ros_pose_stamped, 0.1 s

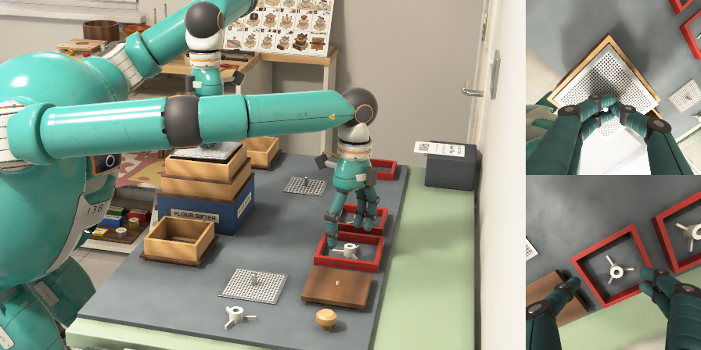R 681 -89 64, 0 -1 -100, 43 90 0, 82, tips 0 -55 146, 12 44 147, -12 45 147. L 379 -1 180, 5 -7 -100, 70 -71 8, 0, tips 0 5 143, 12 -5 145, -12 -5 145. Base. Camera 832 -1354 688, -23 90 -38, 97 25 1
right_pose: {position: {x: 0.6807, y: -0.0892, z: 0.0644}, orientation: {x: 0.219, y: 0.976, z: -0.002, w: 0.002}}
right_gripper: {position: 0.0825}
right_thumb: {thumb_x: 0.0000, thumb_y: -0.0551, thumb_z: 0.1460}
right_index: {index_x: 0.0115, index_y: 0.0443, index_z: 0.1468}
right_middle: {middle_x: -0.0115, middle_y: 0.0447, middle_z: 0.1466}
left_pose: {position: {x: 0.3791, y: -0.0013, z: 0.1803}, orientation: {x: 0.924, y: 0.380, z: 0.008, w: 0.042}}
left_gripper: {position: 0.0000}
left_thumb: {thumb_x: 0.0000, thumb_y: 0.0048, thumb_z: 0.1433}
left_index: {index_x: 0.0115, index_y: -0.0046, index_z: 0.1446}
left_middle: {middle_x: -0.0115, middle_y: -0.0047, middle_z: 0.1447}
base: {forward: 0.0000, left: 0.0000, turn_left: 0.000}

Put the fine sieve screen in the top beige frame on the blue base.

right_pose: {position: {x: 0.6808, y: -0.0893, z: 0.0633}, orientation: {x: 0.219, y: 0.976, z: -0.002, w: 0.002}}
right_gripper: {position: 0.0633}
right_thumb: {thumb_x: 0.0000, thumb_y: -0.0461, thumb_z: 0.1460}
right_index: {index_x: 0.0115, index_y: 0.0322, index_z: 0.1468}
right_middle: {middle_x: -0.0115, middle_y: 0.0327, middle_z: 0.1466}
left_pose: {position: {x: 0.3796, y: -0.0022, z: 0.1749}, orientation: {x: 0.925, y: 0.380, z: 0.000, w: 0.015}}
left_thumb: {thumb_x: 0.0000, thumb_y: 0.0037, thumb_z: 0.1427}
left_index: {index_x: 0.0115, index_y: -0.0039, index_z: 0.1442}
left_middle: {middle_x: -0.0115, middle_y: -0.0034, middle_z: 0.1439}
